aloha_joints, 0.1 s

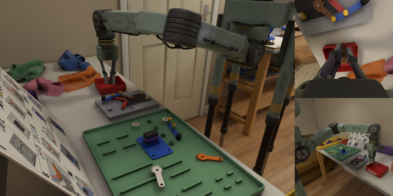R joints 8 109 93 93 71 87 22, 531 -438 68, 0 1 -100, 85 -52 -1, 13. Torso joints 590. Camera 1118 265 436, -68 -57 -45, -64 76 1
[0.134, 1.903, 1.617, 1.622, 1.236, 1.521, 0.380, 0.11, 0.590]

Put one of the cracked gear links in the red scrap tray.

[0.216, 1.870, 1.669, 1.555, 1.266, 1.484, 0.289, 0.07, 0.590]
